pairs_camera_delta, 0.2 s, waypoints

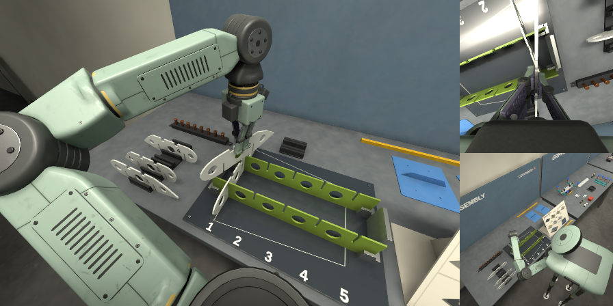R 26 -22 475, -1 73 69, -68 -51 53, 4. Base. Head 15 43. Camera 458, 0 -73 -69

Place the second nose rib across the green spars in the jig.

position x=+30 y=+16 z=-16 rotation rx=-0.2 ry=-6.8 rz=-6.7 grip=-4 | base forward=+0 left=+0 turn_left=+0.0
